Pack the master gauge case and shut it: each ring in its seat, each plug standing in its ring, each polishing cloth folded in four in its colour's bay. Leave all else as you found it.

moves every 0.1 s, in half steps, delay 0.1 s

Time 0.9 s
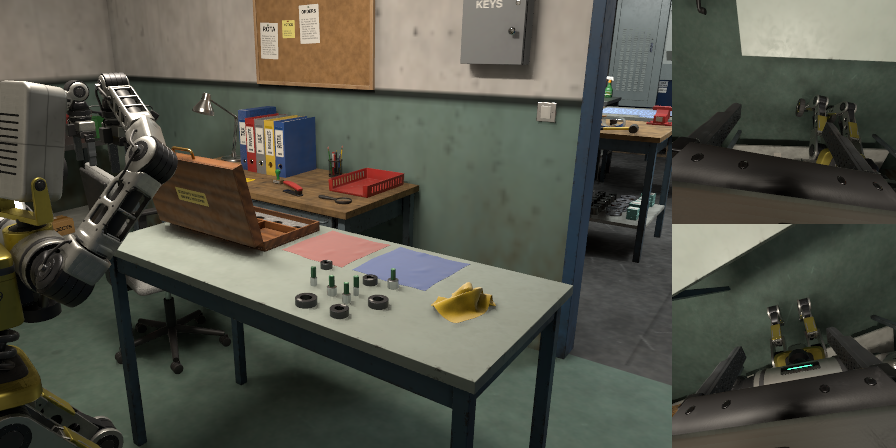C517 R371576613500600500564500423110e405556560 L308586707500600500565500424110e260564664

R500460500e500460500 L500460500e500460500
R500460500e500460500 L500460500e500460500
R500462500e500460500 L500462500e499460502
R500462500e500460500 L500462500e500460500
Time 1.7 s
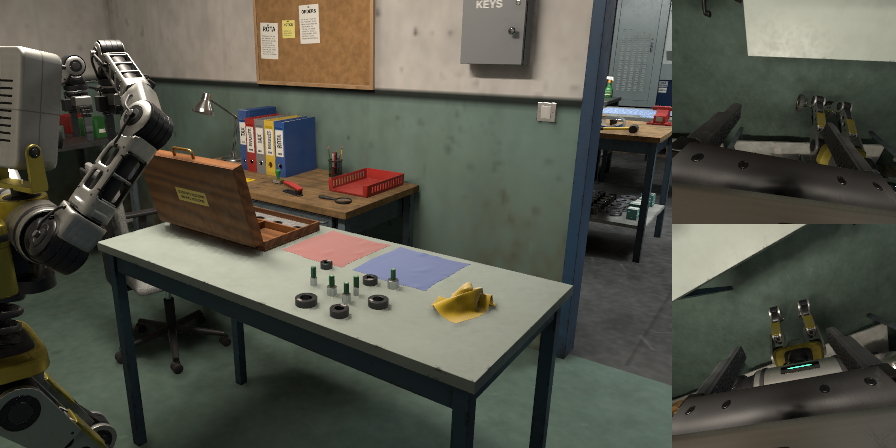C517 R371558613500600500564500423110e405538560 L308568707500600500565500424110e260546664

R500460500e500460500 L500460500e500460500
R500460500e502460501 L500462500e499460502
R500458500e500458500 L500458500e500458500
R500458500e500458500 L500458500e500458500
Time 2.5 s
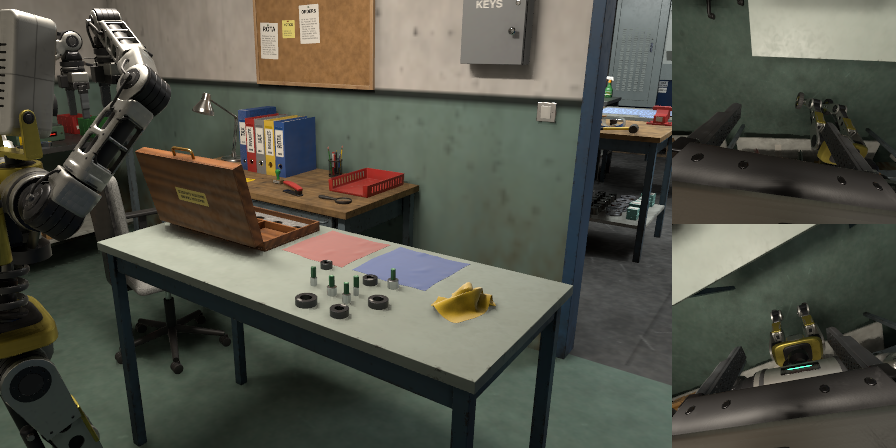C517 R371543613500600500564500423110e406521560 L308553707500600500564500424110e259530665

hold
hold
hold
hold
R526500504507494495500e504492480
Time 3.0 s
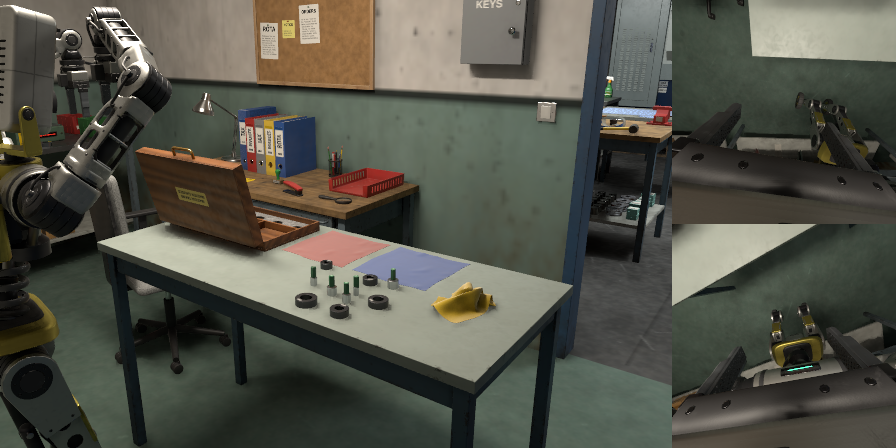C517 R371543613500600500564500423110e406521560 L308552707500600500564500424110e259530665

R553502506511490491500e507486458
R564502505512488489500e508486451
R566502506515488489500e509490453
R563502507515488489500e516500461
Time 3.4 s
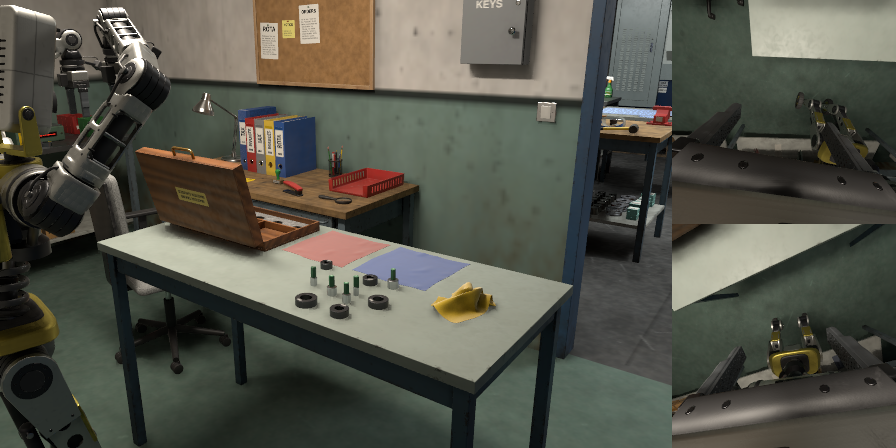C517 R382543615506599508570501429110e408519550 L308552707500600500564500424110e259530665

R563500507512488489500e522510471
R564500508512488489500e525514477
R566502509515488489500
R564502508515488489500
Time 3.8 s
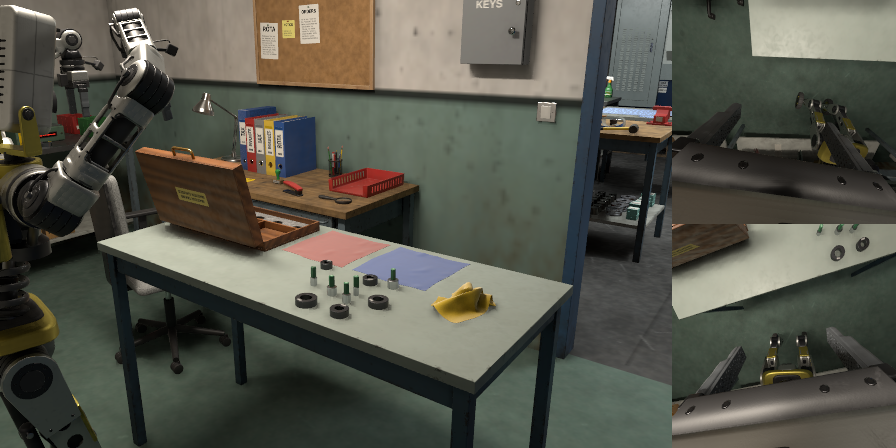C517 R396543616513597519576503436110e414522545 L308552707500600500564500424110e259530665

R563500507513488488500
R561500505512488489500
R560502507513488490500
R560502507515488489500
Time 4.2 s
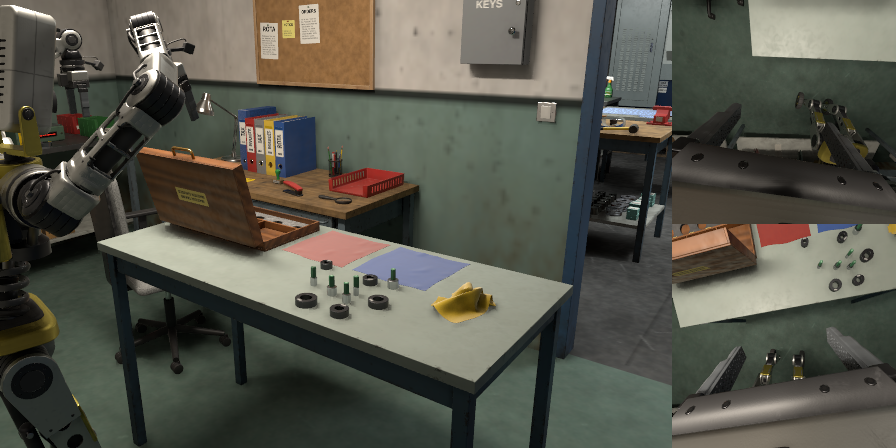C517 R410544618518594530582502444110e419527539 L308552707500600500564500424110e259530665

R563502507513488488500
R561500505513488488500e515518473
R554498505512490489500
R533496502508494494500
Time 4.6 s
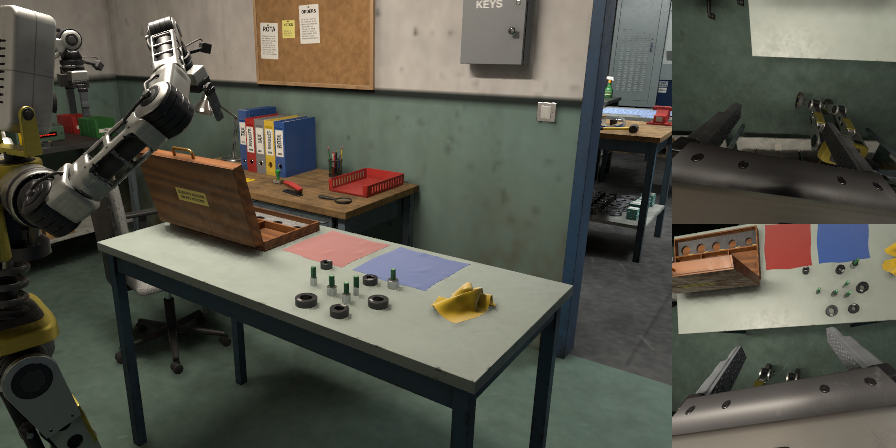C517 R423544619523588542588501452110e423531534 L308553707500600500565500424110e259530665

hold
hold
hold
hold
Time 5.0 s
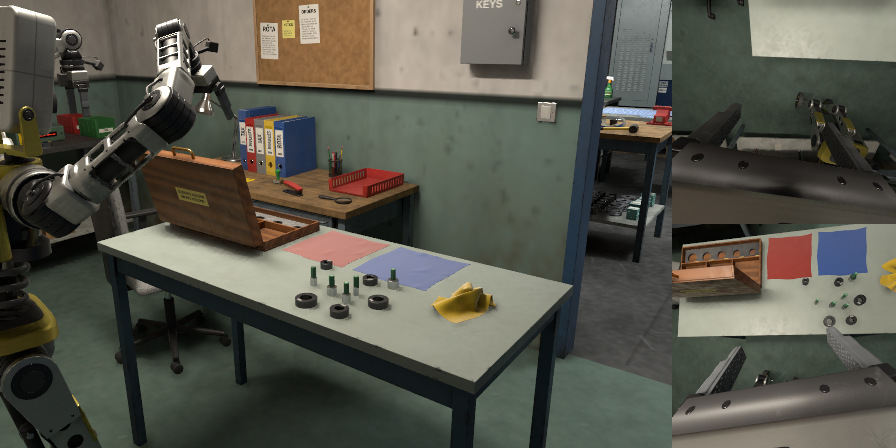C517 R426544620523587544588500453110e424532533 L308552707500600500564500424110e259530665

B504500494
B511500483
R503502503 B519500471
R506504502 B526499459
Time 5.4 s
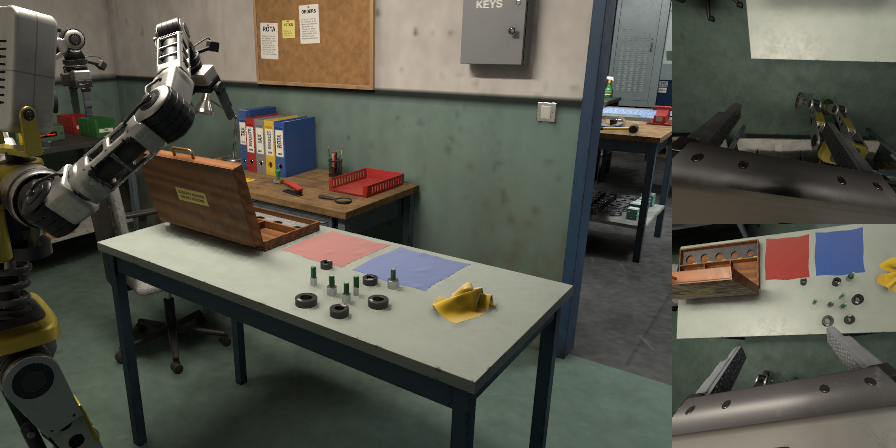C517 R429543618525587543587500450110e425532531 L315552709500600500562500421110e267530670

L506500502 B532498449
R503500497 B537498441
L504500498 B542498434
B545497429
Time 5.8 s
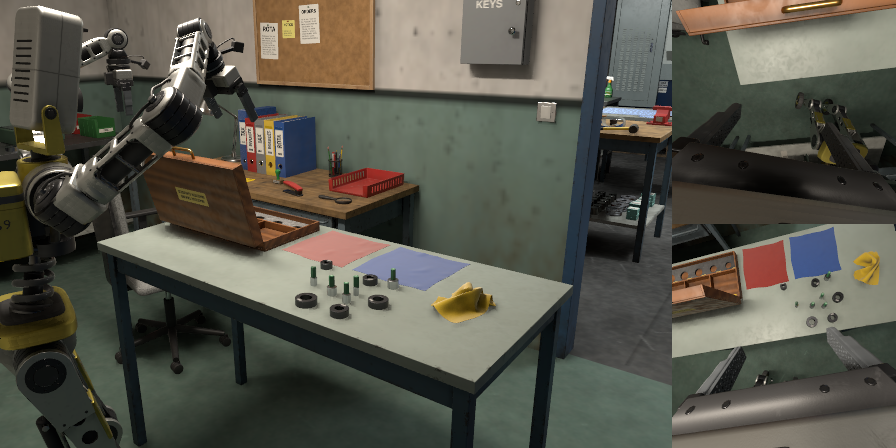C517 R449544607532587539577500437110e431532522 L351552716500600500548500412110e300530687

L503500500 B547496425
B548496424
R501500496 B548497424
B546497427
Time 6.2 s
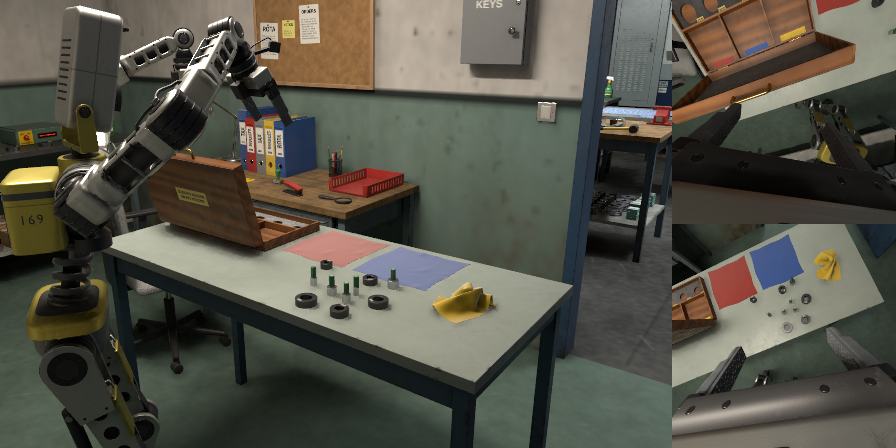C517 R473544588539587530561500421110e435532509 L402552717500600500527500404110e346529699

B543497432
B539498438
B534498445
R497500503 B529499455
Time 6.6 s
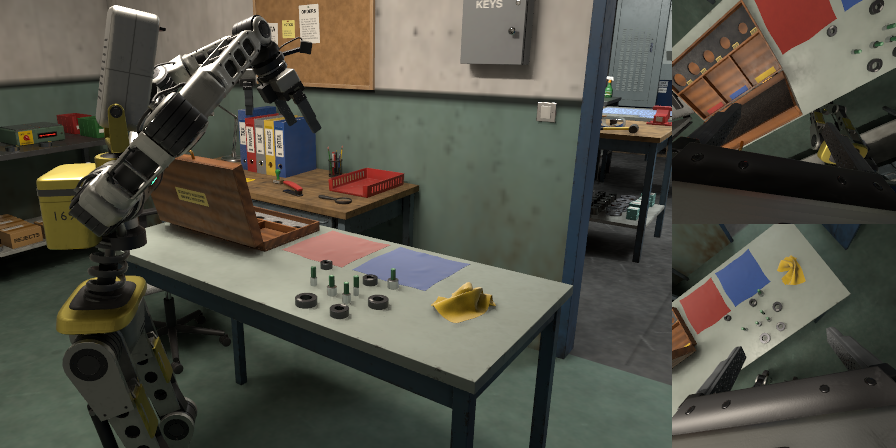C517 R489544567545587522543500410110e436532497 L446552707500600500507500400110e385529702

L496500502 B522499466
L496500502 B514500477
B506500489
R497498503 L493498502
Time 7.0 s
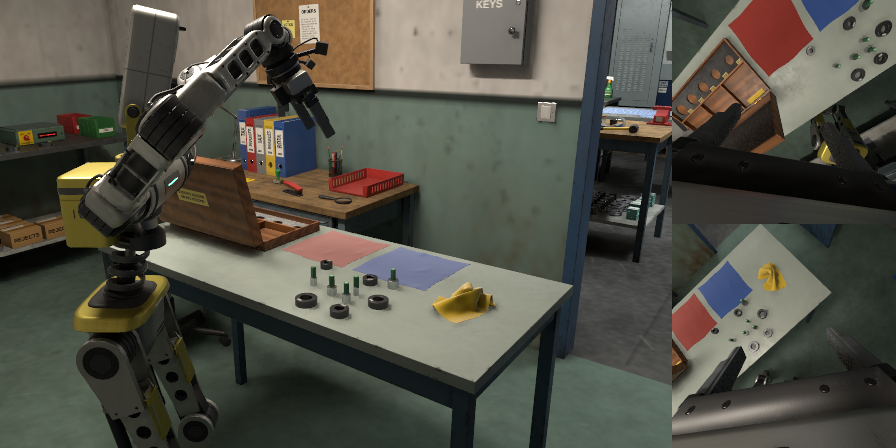C517 R495544556546587518535500406110e436532493 L466553700500600500497500400110e401530701

hold
hold
R501500498
hold
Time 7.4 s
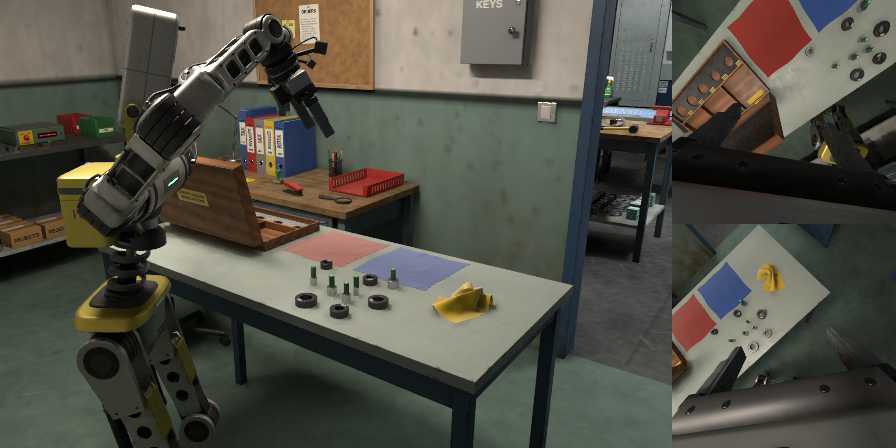C517 R495544556547587517535500406110e436532494 L465552700500600500497500400110e400530701

hold
R498516511500500503500
R496534523498500506500
R493552536495500509500
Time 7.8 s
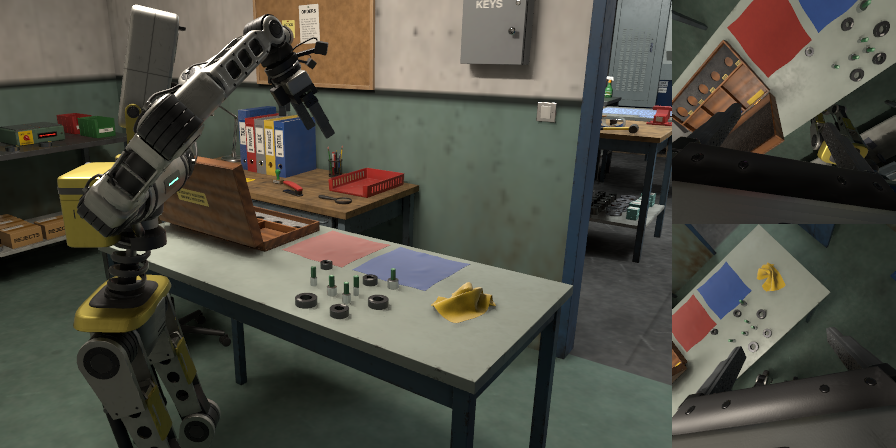C517 R495546558545587517535500406110e437532494 L465552700500600500497500400110e400530701

R490564542495502512500
R489570546497502513500
R488572545497500513497
R489572546497500513500e523508528
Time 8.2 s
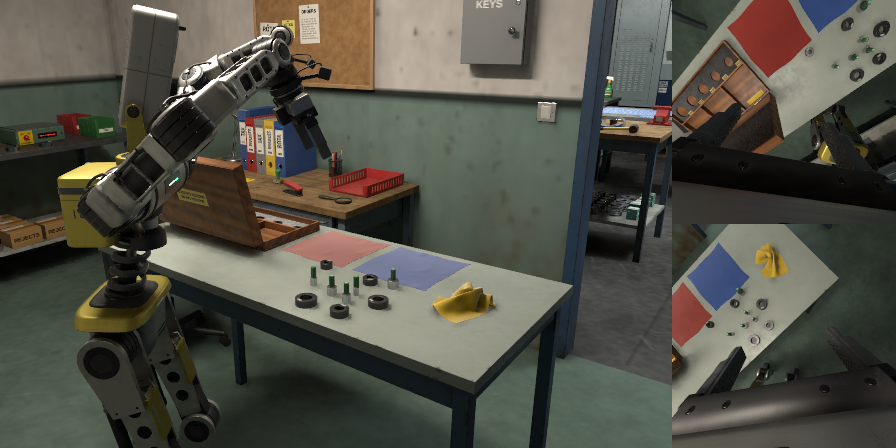C517 R493560567538592514534500406110e443535499 L465552700500600500497500400110e400530701

R492572549497500513497
R489568549495500512500
R488566548495500512497
R486570546497500513500
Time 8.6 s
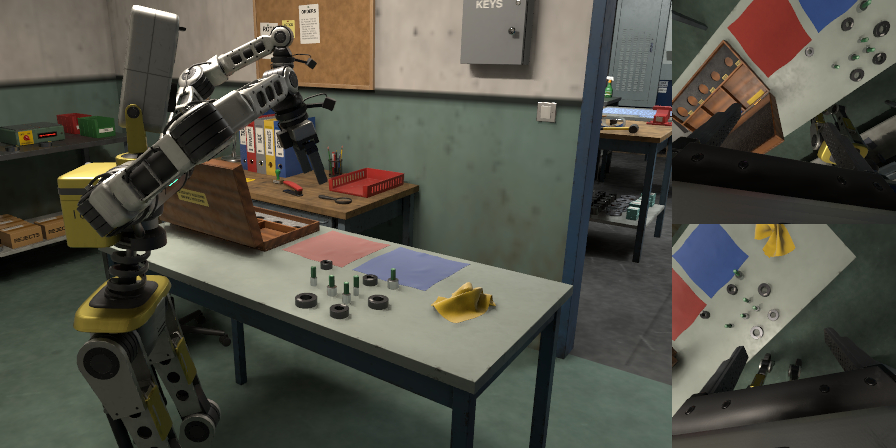C517 R490576578529595510534500406101e449537507 L465552700500600500497500400110e400530701

R488574548497502513497
R488574548494502513500
R491572547495500515497
R492568549497500513500e523522549
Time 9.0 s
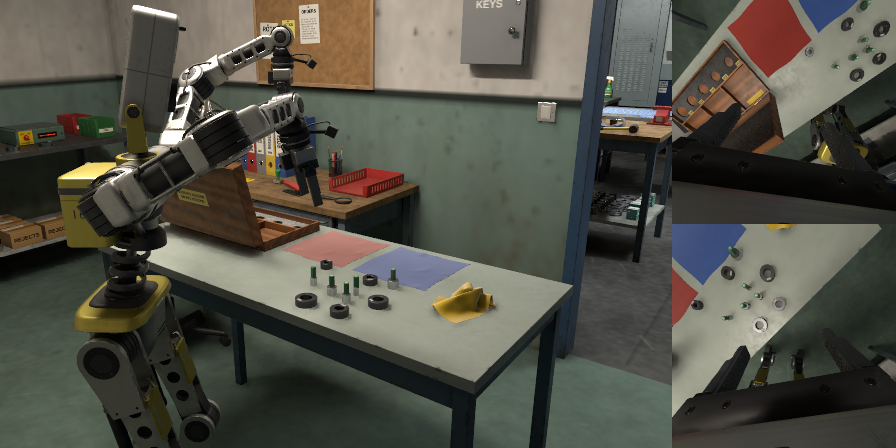C517 R488590587520598507533500405098e454541515 L465552700500600500497500400110e400530701

R491568547495500512496
R492570549495500512500
R494574547497502513497
R493574544498502511500
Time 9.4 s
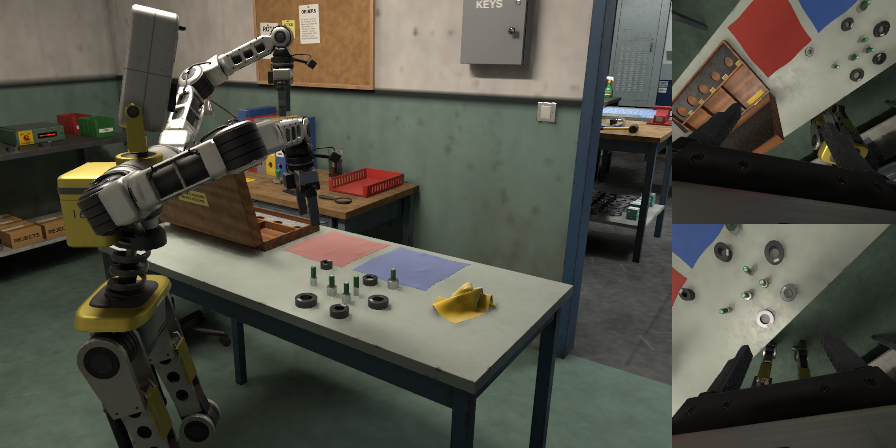C517 R486606598510599503533500405091e459547527 L465552700500600500497500400110e400530701

R493576539498500509497
R493578536498500509500
R492580530498500506497
R493584523499500504500
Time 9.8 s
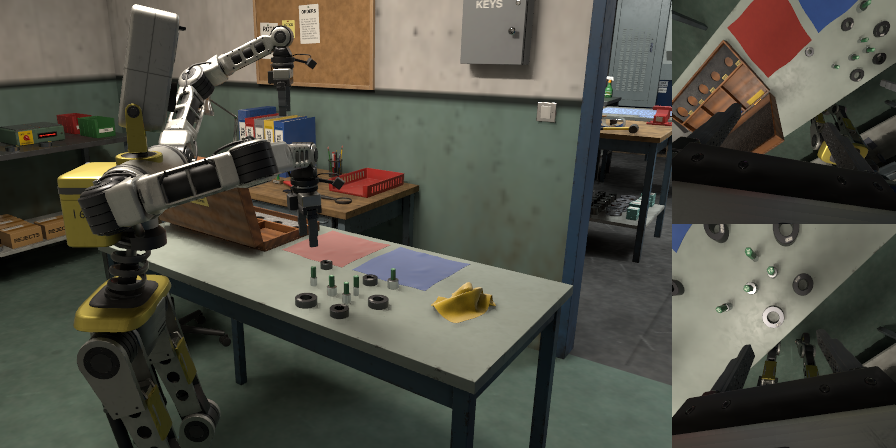C517 R484625607502600500532500405082e463560540 L465552700500600500497500400110e400530701

R494586513
R496578505e504536514
R497566500e502528510
R498552499
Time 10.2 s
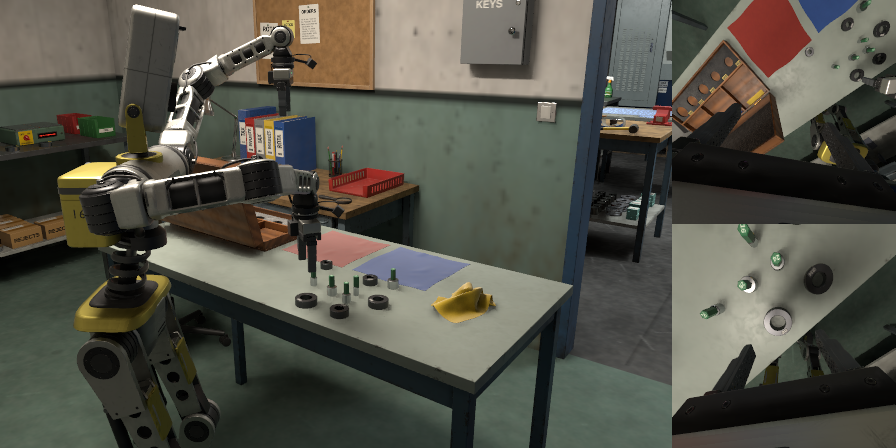C517 R483643610500600500532500405082e464569543 L465552700500600500497500400110e400530701

R500536497
R501520498
hold
hold
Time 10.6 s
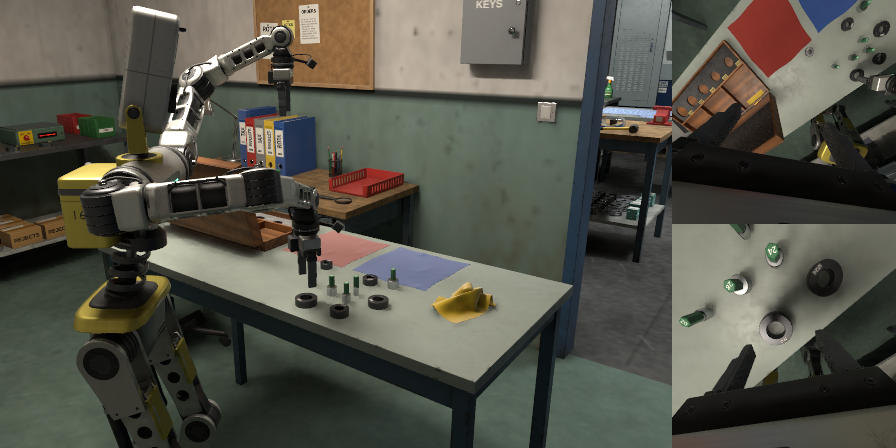C517 R483650610500600500532500405082e464572544 L465552700500600500497500400110e400530701

hold
hold
R497506503
R495516506
R494524510
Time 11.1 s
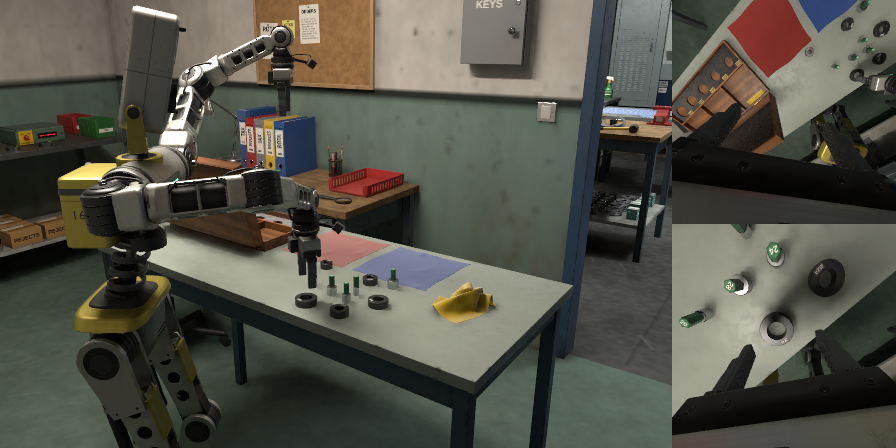C517 R482651610500600500532500405082e464573544 L465552700500600500497500400110e400530701

R494530513499500502497
R496534510499500502507
R498536506500500500490
R500536503501500498495
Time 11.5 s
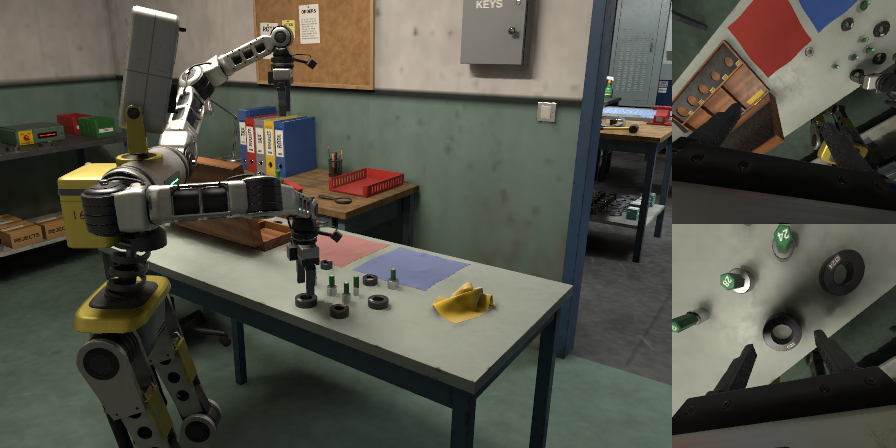C517 R481658612499600500532500405072e464577548 L465552700500600500497500400110e400530701

R499536502
R498528499
R499518502
R499508502
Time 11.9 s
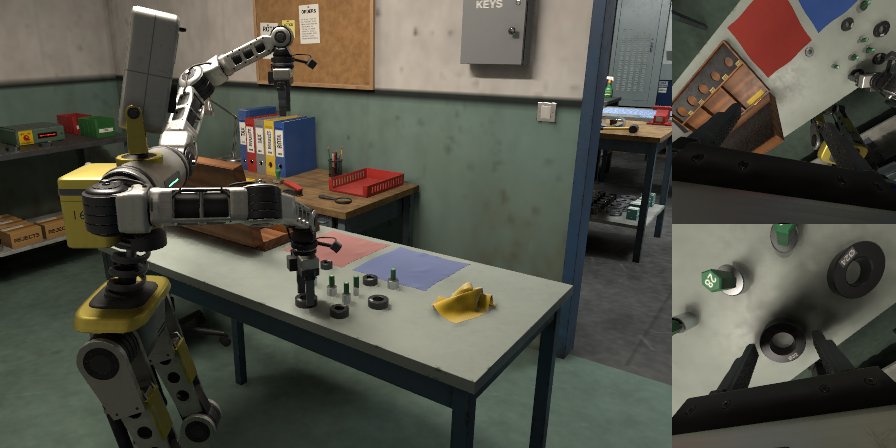C517 R481664613500600500532500405074e463581549 L465552700500600500497500400110e400530701

hold
R500500500500500500503
R500500500500500500488
hold
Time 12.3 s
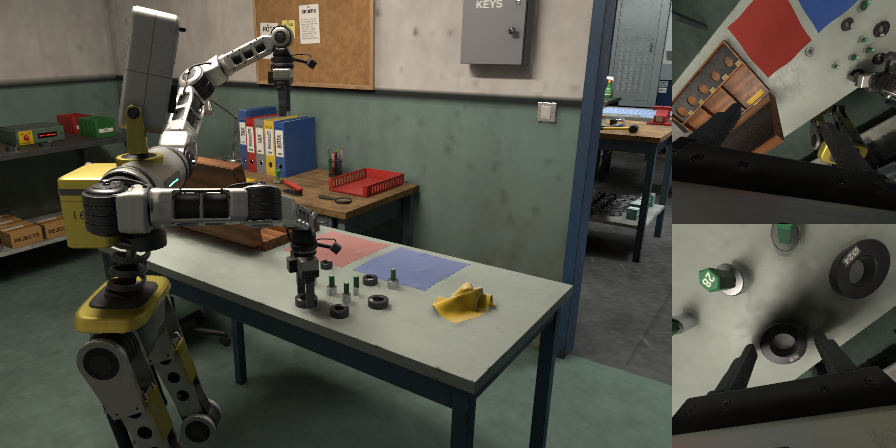C517 R481665613500600500532500405077e463581549 L465552700500600500497500400110e400530701

hold
hold
R500500500500500500460
R500500500500500500460
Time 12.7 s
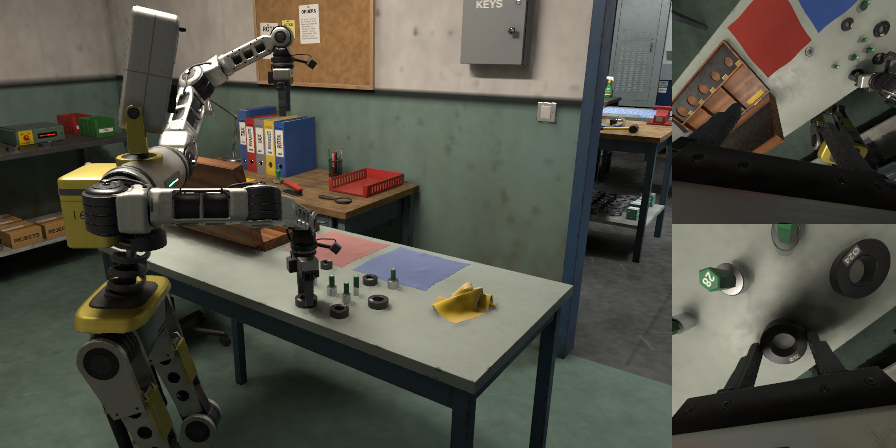C517 R481665613500600500532500405059e463581549 L465552700500600500497500400110e400530701

R500500500500500500490
R500500500500500500490
R500500500500500500490
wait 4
R501482498
R501460498
R502438501
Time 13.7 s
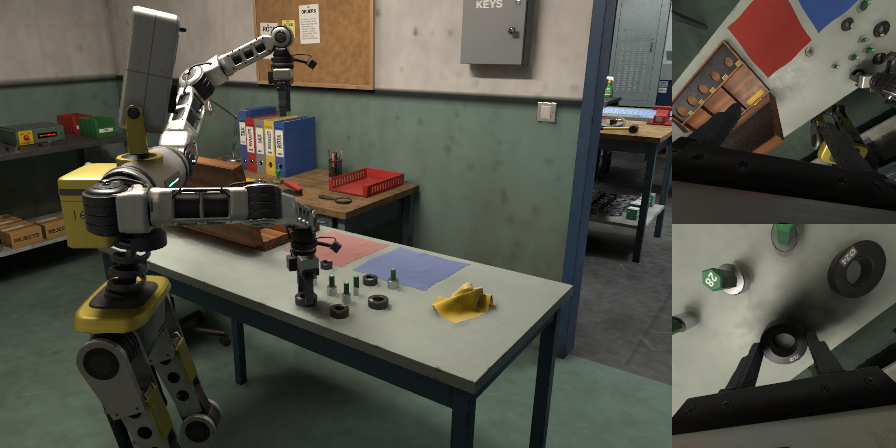C517 R481661613500600500532500405060e464579548 L465552700500600500497500400110e400530701

R502426501
R498420496
R496420486
R495428469
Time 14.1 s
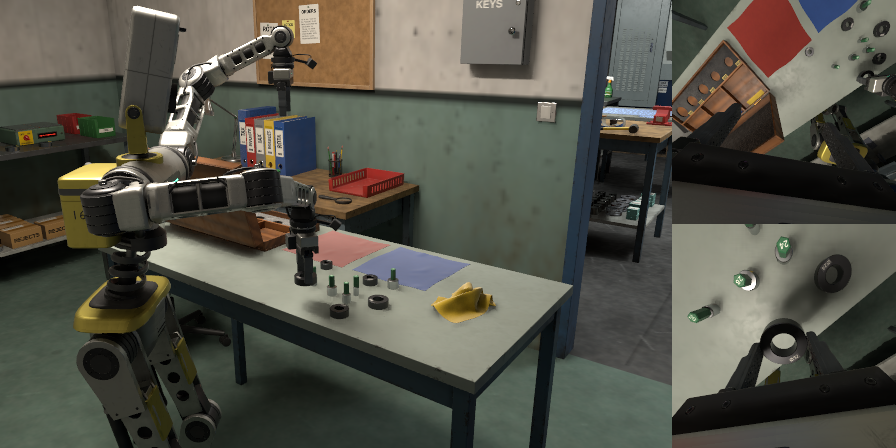C517 R481644611500600500532500405060e464569544 L465552700500600500497500400110e400530701

R496440452e500454448
R495456435e498460435
R492470427500498500500e496470428
R489484421e494482424
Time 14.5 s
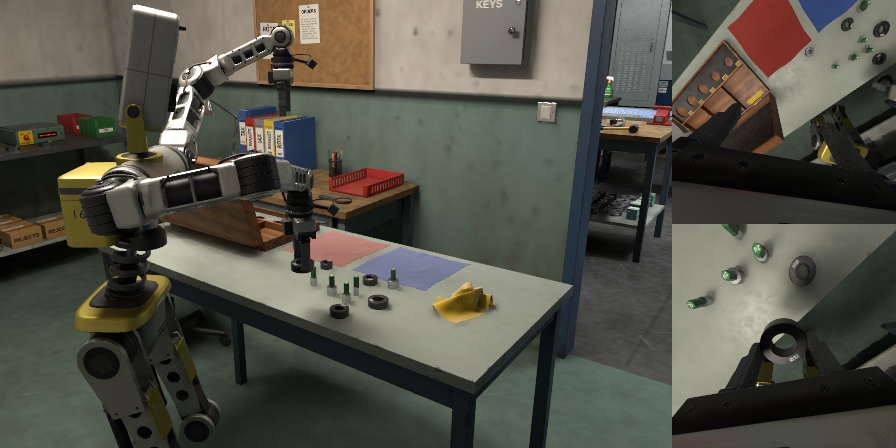C517 R479634598500600500533500405060e464561530 L465552700500600500497500400110e400530701

R487490420e489486424
R488496419e485490426
R490498420499498502500e482492426
R490498417e477494425
